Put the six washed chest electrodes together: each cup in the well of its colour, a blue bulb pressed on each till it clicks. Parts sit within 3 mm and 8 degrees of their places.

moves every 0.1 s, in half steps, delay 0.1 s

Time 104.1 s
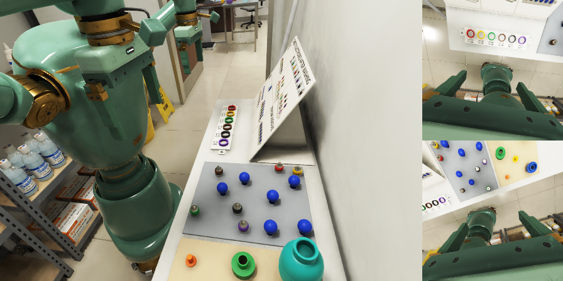C537 R463548336499600501469500405110e397503306 L479561439500600501470501405110e485511510

hold
B500499505
B501498517
R499498502 B502497532
L500500503 B503495546
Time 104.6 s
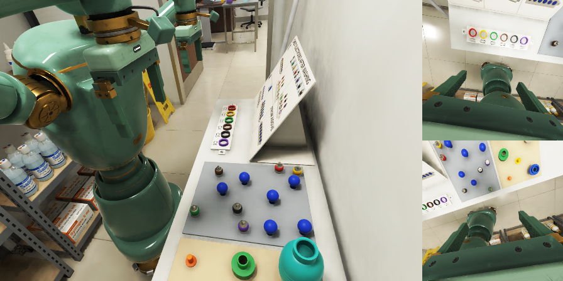C537 R466548338499600501473500404110e400503306 L478561442500600501474501404110e483511512

B504493557
B504493564
B504493567
B504492566
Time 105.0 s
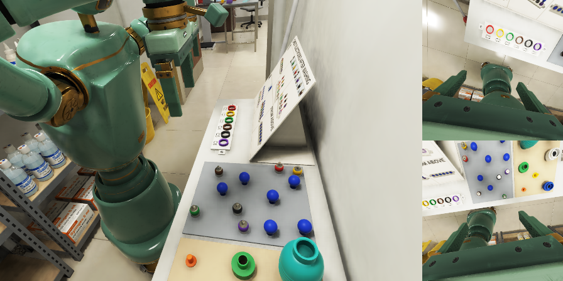C537 R483548353499600500490500400110e422503309 L476561457500600501491501400110e470511526

B504493561
B504494551
B503496538
R498500499 B501498522
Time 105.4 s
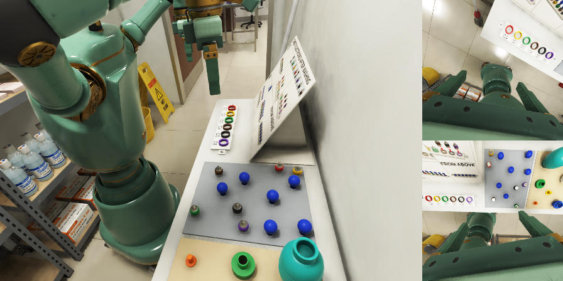C537 R496548369499600500508500400110e445502316 L472561471500600501509501400110e452511539

hold
hold
hold
L500500500
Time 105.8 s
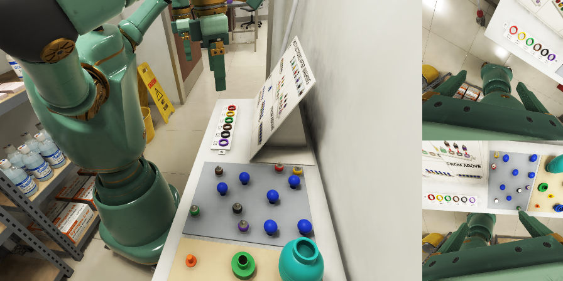C537 R498548372499600500510500401110e450503319 L471561473500600501511501401110e448511541

hold
hold
hold
hold
R510516497502512501490e512516497 L494500518
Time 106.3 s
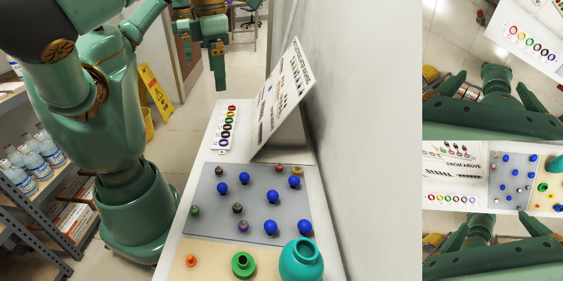C537 R498548372499600500510500401110e450503318 L471561473500600501511501401110e448511541

R519532494502524504480e525530493 L489498536
R523536495502530504500e527536493 L485498551
R523534495502532504492e525534493 L482498563
R521532495503532502500e523536492 L481498565
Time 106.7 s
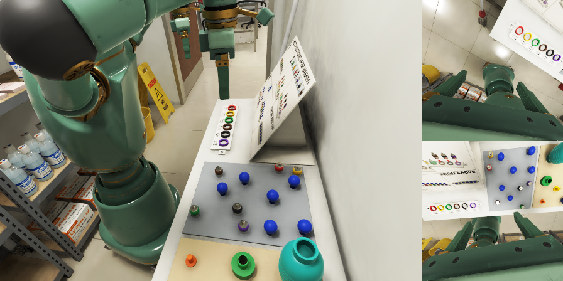C537 R502555371497600502492502400082e454508317 L469561482500600500511500401110e443513547

R518530496503532502492e519536491 L481500558
R517530493503532502500 L486500544
R519528494503532502493 L491498533
R518526496503532502500 L494498518
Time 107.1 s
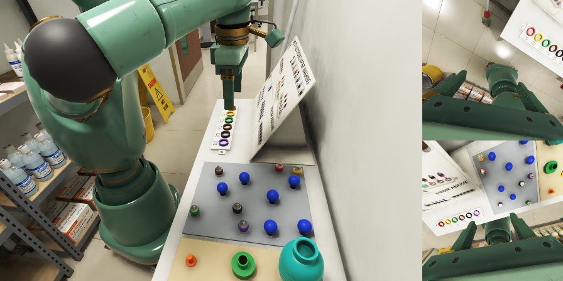C537 R506562369495600505467503406067e458515316 L465561493500600500511500401110e433518555

R517526497503532502492
R517526497506532502500
R518526496506532502493
R518524496504532501500
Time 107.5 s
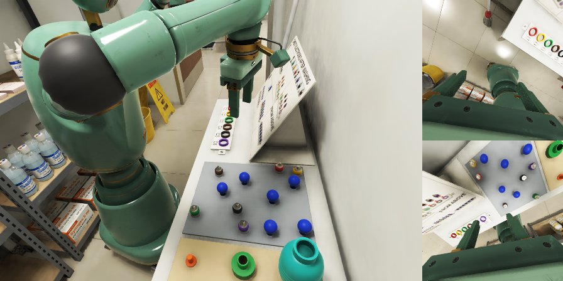C537 R511568369494599510445505417052e460519315 L465561495500600500511500401110e431519557

R517524497504530501493
R517526497504530501500
R518526496504532501494
R519526494504532501500
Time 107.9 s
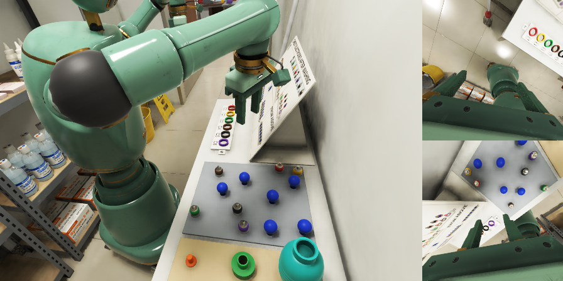C537 R515574368496599514426506433039e461523314 L465561495500600500511500401110e431519557

R521528495506532499500
R521528495506532499500
R521530495506532499500
R523534495506532499500
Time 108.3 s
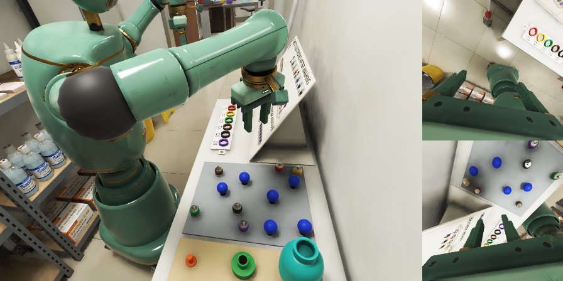C537 R519580367500598518412508454039e462528313 L465561495500600500511500401110e431519557

R527538493504530498500
R533548492503522500500
R540558489503514500500
R545568488501506498500
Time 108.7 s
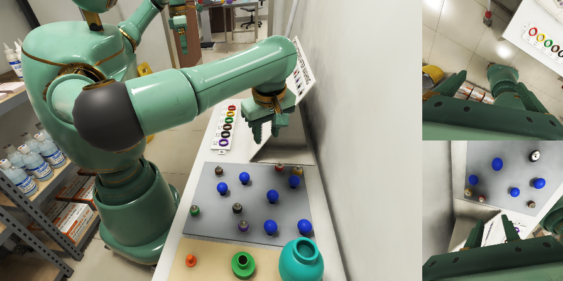C537 R525588365503598520405509471039e464532313 L465561495500600500511500401110e431519557

R544574490
R533566494
R521548498
R508526499
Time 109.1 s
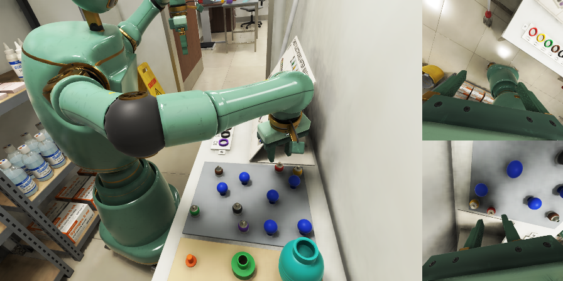C537 R535605363504598521404509474039e469539317 L465561495500600500511501401110e431519557

hold
R499498502
hold
hold
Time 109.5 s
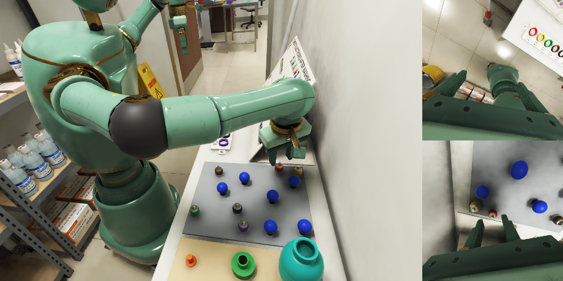C537 R535607363504598521404510474039e470541318 L465561495500600500511500401110e431519557

hold
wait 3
R499514504
R500532507e507508507
R501540508
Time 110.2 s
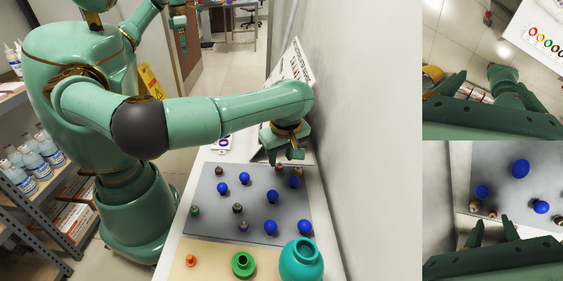C537 R535609364504598521404510474039e471541318 L465561495500600500511500401110e431519557

R501538508
R500528507
R499514504
hold
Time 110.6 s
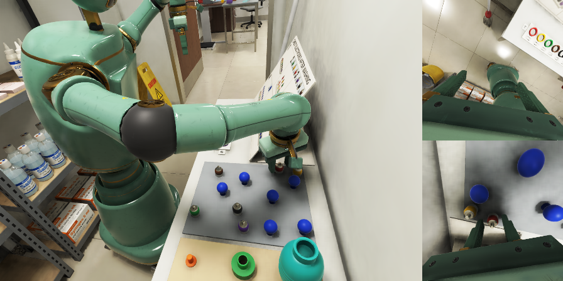C537 R536617366504598521404510474039e472544320 L465561495500600500511501401110e431519557

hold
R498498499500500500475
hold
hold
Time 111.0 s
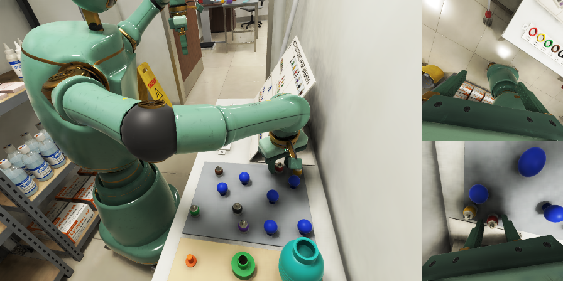C537 R536617366504598521404510474026e472544320 L465561495500600500511500401110e431518557

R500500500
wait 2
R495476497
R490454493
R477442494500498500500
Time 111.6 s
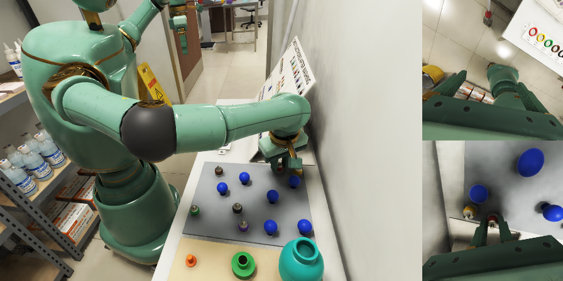C537 R536615365504598521404510474023e472543319 L465561495500600500511500401110e431519557

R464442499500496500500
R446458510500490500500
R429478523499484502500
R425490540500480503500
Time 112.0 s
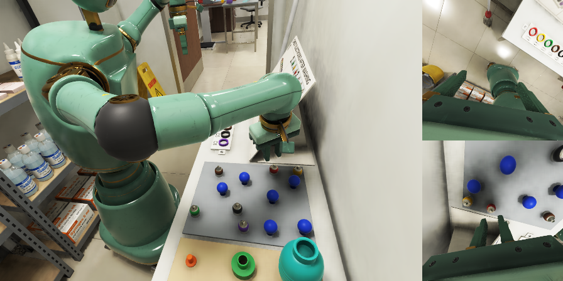C537 R528604366504598521405511470017e466539314 L465561495500600500511500401110e431518557

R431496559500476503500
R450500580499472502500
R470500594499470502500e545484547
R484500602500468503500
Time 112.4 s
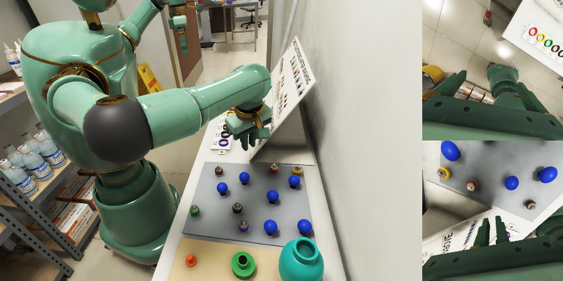C537 R514603378500598521412510454014e466538314 L465561495500600501511501401110e431518557

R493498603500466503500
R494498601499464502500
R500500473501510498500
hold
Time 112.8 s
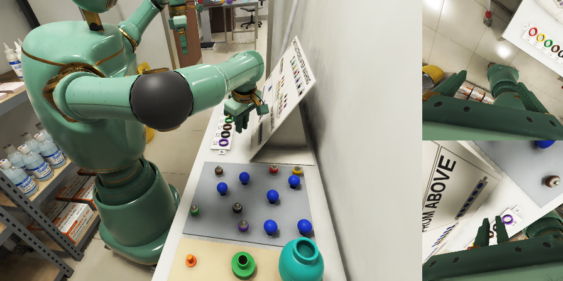C537 R512603400493598519427508433014e478535329 L465561495500600501511501401110e431519557

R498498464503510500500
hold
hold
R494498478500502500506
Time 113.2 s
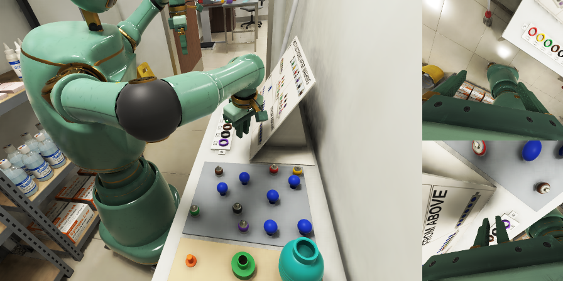C537 R512603392496598520420509441014e473536322 L465561495500600500511500401110e431519557

R488498455500506500517
R490500439500510500500
R494500427500512500510
R506498423500514500500
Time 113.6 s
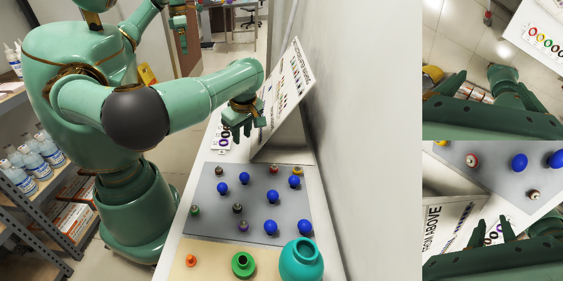C537 R511603383497598520417509445031e468537316 L465561495500600500511500401110e431519557

R524498426500516500500
R543500437500516500500
R556500449500514500500
R566498463500514500500
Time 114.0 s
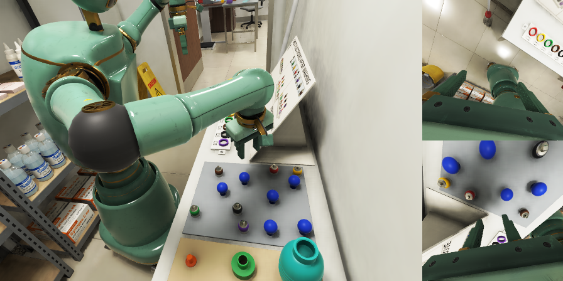C537 R516603367500598521411509455041e461538310 L465561495500600500511500401110e431519557

R570498479498514499500e529490528
R560500489500510497500
R545498493500506497500
R524498497
